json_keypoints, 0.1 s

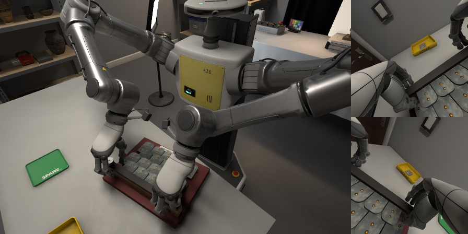R 599 1 69, 0 0 -100, 99 10 0, 34, tips 14 25 134, 26 76 136, 6 75 136, -11 43 72. L 578 203 67, 0 -1 -100, -99 -10 0, 34, tips 14 -26 134, 25 -76 135, 7 -76 135, -11 -44 71. Base. Camera 771 408 589, -58 -50 -64, -63 78 -4
{"right": {"points": [598.7, 1.5, 189.4, 572.0, -1.7, 69.4, 625.8, 4.0, 69.5], "thumb": [14.4, 25.4, 134.1], "index": [25.8, 76.2, 135.6], "middle": [6.5, 75.4, 135.7], "ring": [-10.7, 43.1, 71.5]}, "left": {"points": [577.2, 203.7, 186.8, 550.6, 199.8, 66.8, 604.4, 205.3, 66.8], "thumb": [14.5, -25.6, 133.9], "index": [25.5, -76.0, 135.3], "middle": [6.8, -75.8, 135.2], "ring": [-10.6, -43.5, 71.0]}, "base": [0.0, 0.0, 0.000]}

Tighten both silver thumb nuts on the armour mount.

{"right": {"points": [598.3, 1.6, 189.7, 572.3, -1.6, 69.6, 624.8, 4.0, 69.7], "thumb": [14.7, 27.3, 134.1], "index": [25.8, 74.2, 135.6], "middle": [6.5, 73.5, 135.7], "ring": [-10.7, 43.1, 71.9]}, "left": {"points": [577.2, 203.8, 186.9, 551.0, 199.8, 66.8, 603.9, 205.3, 66.9], "thumb": [14.7, -27.0, 133.9], "index": [25.5, -74.6, 135.3], "middle": [6.8, -74.3, 135.2], "ring": [-10.6, -43.5, 71.1]}, "base": [0.0, 0.1, 0.000]}
